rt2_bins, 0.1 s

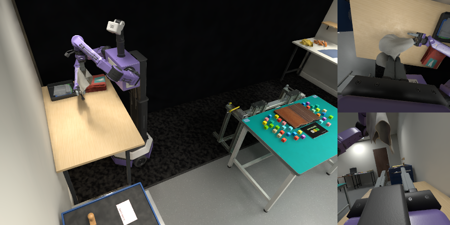R 435 -5 1046, 14 92 38, 99 -16 1, 40. L 408 97 1325, 0 0 -100, -14 -99 0, 6. Base. Camera 795 1629 2219, -48 -59 -65, -81 57 8

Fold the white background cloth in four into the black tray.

0 128 128 128 128 128 128 147 128 128 128 128 128 128 255 128 128 128
